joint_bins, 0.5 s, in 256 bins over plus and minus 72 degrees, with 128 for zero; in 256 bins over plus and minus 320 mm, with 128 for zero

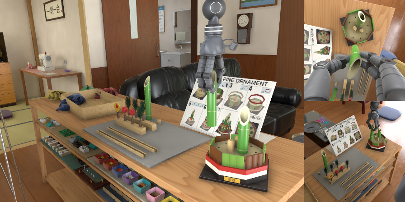R joints 103 55 -125 98 -65 3 -50, 745 -466 291, 1 0 -100, -100 -4 -1, 23, tips 0 -22 176, 15 24 177, -15 23 178. Torso joints 929. Camera -20 -967 476, 66 71 -25, 73 -69 -4

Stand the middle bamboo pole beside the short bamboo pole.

128 138 128 125 127 127 109 13 128 128 128 128 128 128 128 128 128 128
